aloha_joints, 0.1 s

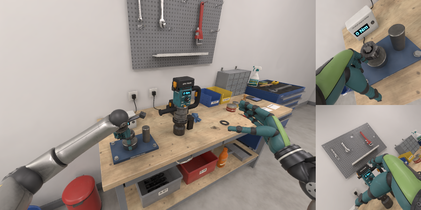R joints 26 15 -3 124 46 -43 62, 558 -115 375, 38 92 4, 84 -37 40, 96, tips 15 -12 123, 21 106 124, 4 106 125, -13 107 122, -28 104 102. L joints 53 50 -42 103 39 -100 76, 582 338 121, 0 -13 -99, -73 -68 9, 65, tips 15 12 123, 14 -92 127, 6 -43 74, -10 -40 66, -21 -39 60. Camera 137 28 584, 86 27 -43, 30 -95 0
[0.919, 0.877, -0.735, 1.802, 0.680, -1.746, 1.326, 0.68, 0.015, 0.012, 0.123, 0.014, -0.092, 0.127, 0.006, -0.043, 0.074, -0.010, -0.040, 0.066, -0.021, -0.039, 0.060, 0.452, 0.260, -0.047, 2.168, 0.805, -0.744, 1.076, 1.00, 0.015, -0.012, 0.123, 0.021, 0.106, 0.124, 0.004, 0.106, 0.125, -0.013, 0.107, 0.122, -0.028, 0.104, 0.102]

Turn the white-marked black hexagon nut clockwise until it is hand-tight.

[0.919, 0.879, -0.734, 1.791, 0.680, -1.738, 1.319, 0.72, 0.015, 0.013, 0.123, 0.014, -0.101, 0.125, 0.006, -0.043, 0.074, -0.010, -0.040, 0.066, -0.022, -0.040, 0.059, 0.452, 0.259, -0.048, 2.169, 0.802, -0.745, 1.077, 1.00, 0.015, -0.012, 0.123, 0.021, 0.106, 0.124, 0.004, 0.106, 0.125, -0.013, 0.107, 0.122, -0.028, 0.104, 0.102]
